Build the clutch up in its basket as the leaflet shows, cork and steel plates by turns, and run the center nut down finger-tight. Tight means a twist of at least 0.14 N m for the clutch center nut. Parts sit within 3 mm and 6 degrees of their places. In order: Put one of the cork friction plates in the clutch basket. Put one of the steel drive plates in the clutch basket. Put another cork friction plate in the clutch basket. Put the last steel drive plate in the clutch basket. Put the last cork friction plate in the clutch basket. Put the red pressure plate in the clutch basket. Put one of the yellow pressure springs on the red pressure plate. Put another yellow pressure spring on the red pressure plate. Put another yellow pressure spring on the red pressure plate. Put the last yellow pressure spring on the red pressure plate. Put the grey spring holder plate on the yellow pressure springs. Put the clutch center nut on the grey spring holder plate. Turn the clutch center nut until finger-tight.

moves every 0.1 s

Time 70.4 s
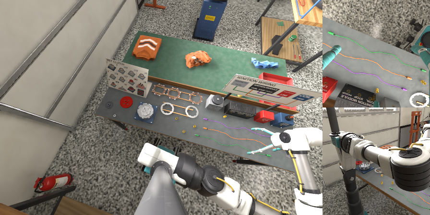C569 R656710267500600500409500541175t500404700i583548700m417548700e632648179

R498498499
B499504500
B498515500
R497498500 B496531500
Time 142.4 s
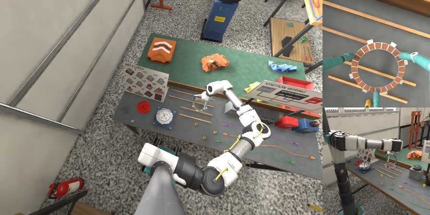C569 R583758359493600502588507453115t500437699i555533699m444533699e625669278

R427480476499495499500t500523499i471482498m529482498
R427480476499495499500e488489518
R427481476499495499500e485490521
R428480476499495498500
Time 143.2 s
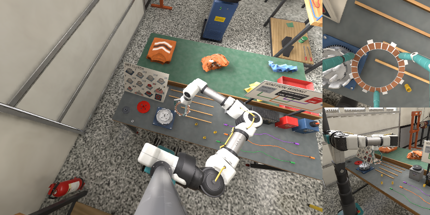C569 R540746345496600501592504461115t500437699i555533699m444533699e615664291

R427482476500495498500
R427486476499495498500
R428493476499495499500
R433507477499495499500
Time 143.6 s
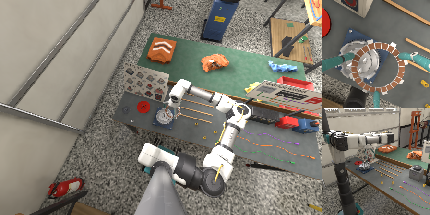C569 R519743338498600500594502466115t500437699i555533699m444533699e603662302

R442522480500495499500
R457532485500495499500
R472536490500496499500
R485532494
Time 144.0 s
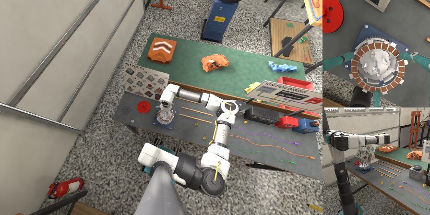C569 R507752333499600500596500471115t500437699i555533699m444533699e592667308

R493524497
R496515498500499500500
R498507499
hold
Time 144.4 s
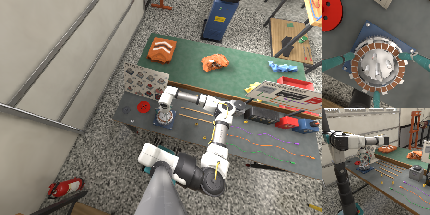C569 R506757333500600500596500472115t500437699i555533699m444533699e590670308

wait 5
R499500500
hold
hold
R498501500501500499500
R497502501501500498500
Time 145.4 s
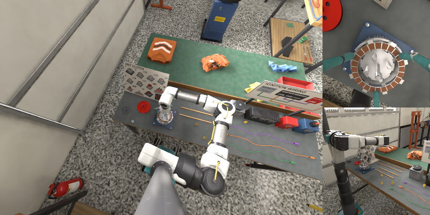C569 R506758333500600500596500472115t500437699i555533699m444533699e590671309

R497504501
R498506501
R498509500
R499511499
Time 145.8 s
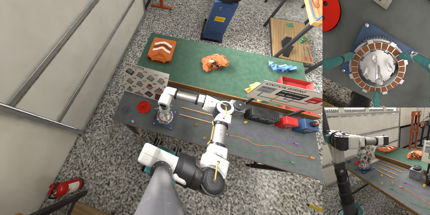C569 R505760334501600500596499472115t500437699i555533699m444533699e589671309

R498511499
R499509499
hold
hold
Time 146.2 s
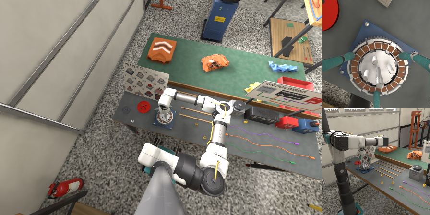C569 R505763333501600500596499472115t500437699i555533699m444533699e588673309

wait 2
Rt500522499
Rt500516501i479487500m522486500
Rt500504501i493495501m508494501
Rt500497500i502500500m499500500
Rt500496500i504501500m498501500
Rt500496500i504502500m497502500
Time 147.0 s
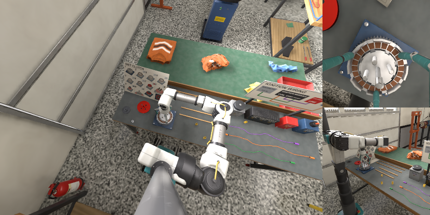C569 R505763333501600501596499472117t500434699i555532700m443533699e588673309

Rt500498500i504502500m498501500
Ri504502500m498501500
Ri505502499
Ri505503499
Rm497501500
Ri506503500
hold
Ri506504500m497501500
R499500500i507504499
R499499500m496502500
R499496500
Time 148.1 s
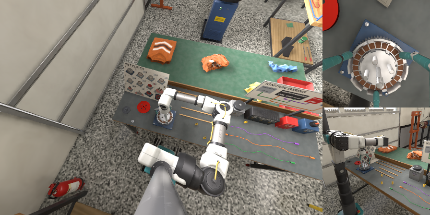C569 R505762334501600501596499472120t500432699i557533700m443533700e588673309

R499491500i508504499
R499483500
R499475500i504502499
R498464499i497498500m501499499
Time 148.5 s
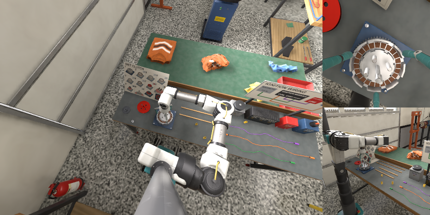C569 R505758334501600501596499472128t500432699i563536699m439535700e589671309

R498457498i495497501m502499500
R498454499m502499500
R499456499
R499461500
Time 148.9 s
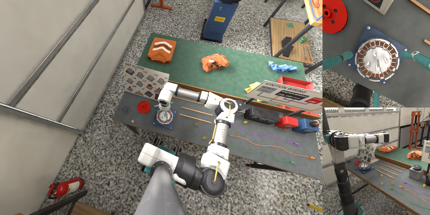C569 R505744334501600501596499472123t500432699i559534700m441534699e590664310

R499469499
R499479499
hold
hold
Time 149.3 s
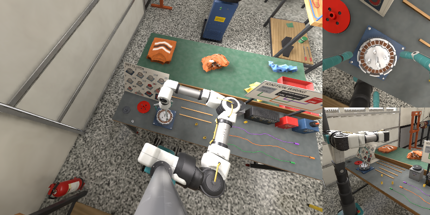C569 R505738333501600501596499472123t500432699i559534700m441534699e590660310

R498498500
hold
hold
hold
B500501500
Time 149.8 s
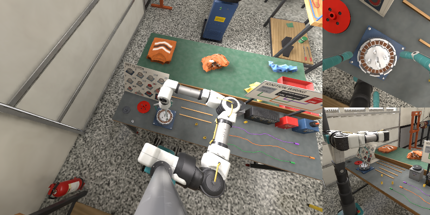C569 R505738334501600501596499472123t500432699i559534700m441534699e590660310

B499509500
B497524500
B494540500
B493551500
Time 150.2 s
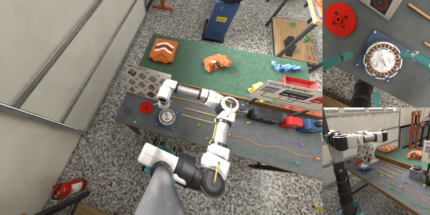C568 R501738335500600501596500472123t500432699i559534700m441534699e585660312

B492555500
B493550500
B495537500
R507498497 B497519500
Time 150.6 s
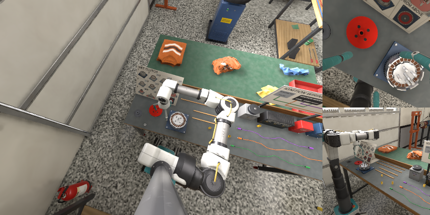C569 R506738333502600500596498472123t500432699i559534700m441534699e592660309

hold
hold
hold
hold
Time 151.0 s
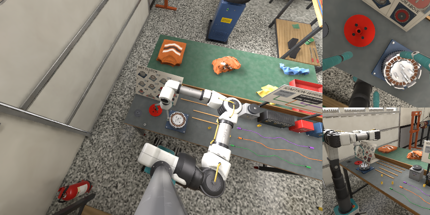C569 R507738333501600501596500472123t500432699i559534700m441534699e592660309

hold
hold
hold
hold
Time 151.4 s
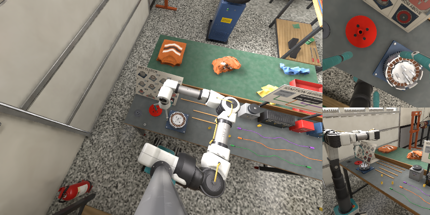C569 R505738334501600500596499472123t500432699i559534700m441534699e590660310

hold
hold
R497502501 B500500500
R494506504
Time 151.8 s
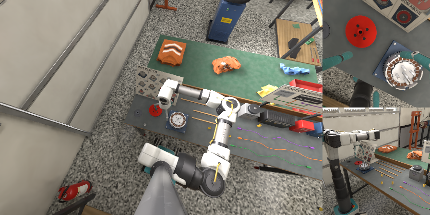C569 R505738334501600501596499472123t500432699i559534700m441534699e590660310

R489512508500503500500
R485517512500507500500
R480524516500513500500
R477529520500518500500
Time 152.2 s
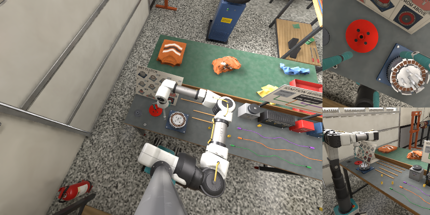C569 R502743337501600500594499467123t500432699i559534700m441534699e586663312

R474534523500521500500
R472536525500522501500
R471537525501523501500
R472537525501522501500
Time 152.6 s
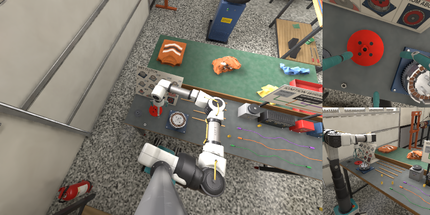C569 R493755345500600499583499444123t500432699i559534700m441534699e576670314

R474533522501520500500
R478529520501516500500
R482522515
R487517511
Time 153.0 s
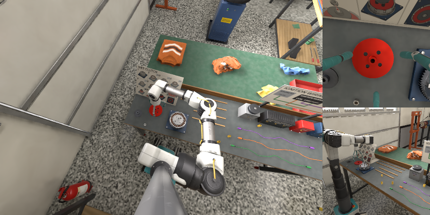C569 R487764351500600499573499431123t500432699i559534700m441534699e567675315

hold
R495505503
hold
hold
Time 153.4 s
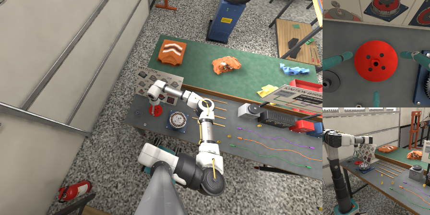C569 R486766352500600500572500431123t500432699i559534700m441534699e565677315

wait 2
R499504499t500495500i504503500m496503500
R499509499t500491500i507505500m493504500
R499518499
R499524499i504502500
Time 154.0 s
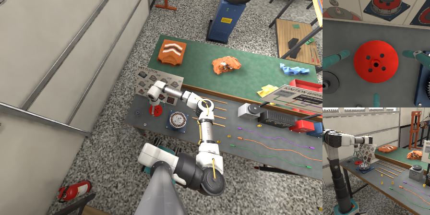C569 R486768352500600500572500431137t500424699i565538700m435538700e565678315

R499526499
R499526499
R500520499
R499514499
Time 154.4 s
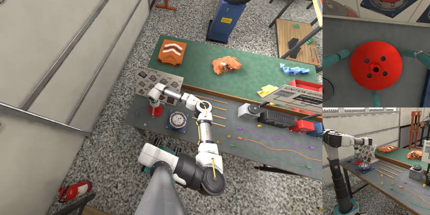C569 R486776352500600500572500431139t500424699i566538700m435538700e563682314

R499509500
R499505500
hold
hold
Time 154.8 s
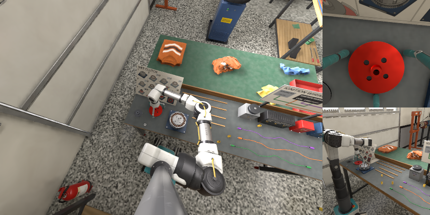C569 R486778352500600500572500431139t500424699i566538700m434538699e563683314

hold
Rm499500500
Rt500503500i498499500m502499500
Rt500506500i496498500m504497500
hold
Rt500506500i496498500m505497500
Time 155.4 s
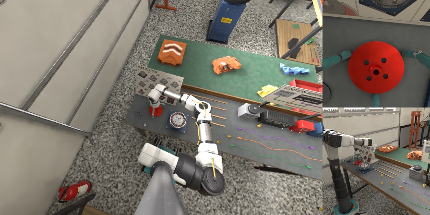C569 R486778352500600500572500431130t500430699i563537699m438536699e563683314

Rt500506500i496497500m505497500
Rt500506500i496497500m505497500
Rt500500501i496497500m501500500
Ri495497500
Rt500499500i495497500
Rt500511500i489494501m513492501
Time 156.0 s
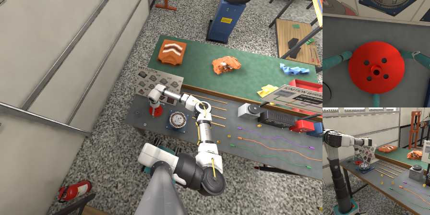C569 R486778352500600500572500431125t500431700i559534699m439535699e563683314

Rt500522499i475486500m527485500
Rt500530499i464479498m538478498
Rt500528499
Rm537477498
hold
R499499499m536477498
R499495499
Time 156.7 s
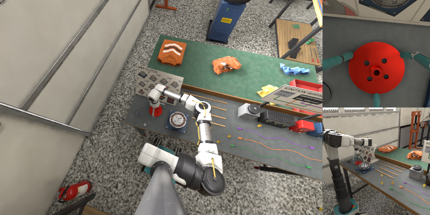C569 R486778352500600500572500431121t500435699i558533699m441535699e563683314

R499489499
R501479499500502501500
R503469498500503501500
R508458495500504501500
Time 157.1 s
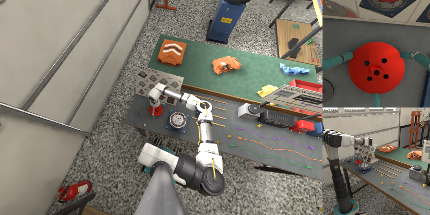C569 R486774352500600500571500430121t500435699i558533699m441535699e564681314

R514450490500504500500i464480498
R524446485500504500500
R533447480500504500500
R542453475500504500500
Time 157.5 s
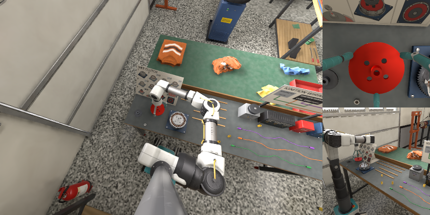C569 R492759349499600500568501427121t500435699i557534699m441535699e574673314

R548459472500504500500
R553466469499504499500
R556472467499504499500
R558475467499504499500
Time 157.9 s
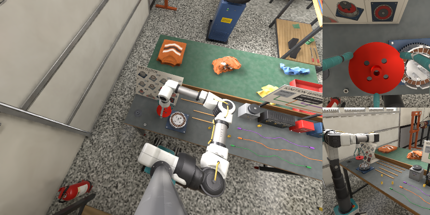C569 R507748340499600501565501424121t500435699i557534699m441535699e591667309

R558478466499504500500
R556481467499504500500
R553485468499504500500
R546491472499504499500
